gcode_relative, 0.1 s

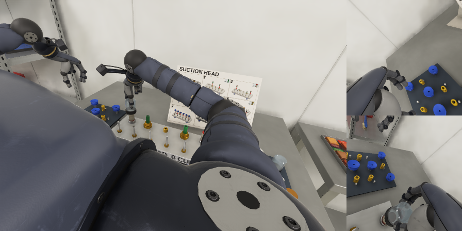R 526 132 155, 0 0 -100, 78 62 0, 35, tips 16 22 124, 24 72 125, 6 73 125, -10 43 56, -22 42 51. L 506 380 204, 0 0 -100, -100 2 0, 52, tips 15 -13 124, 24 -80 125, 6 -80 125, -10 -40 66, -21 -39 60. Base. Camera 20 -189 489, 81 21 -55, 30 -95 8

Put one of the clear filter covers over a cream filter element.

T1 G91 G1 X-0.1 Y-0.2 Z-9.6 A0.0 B0.0 C0.0 S20.5
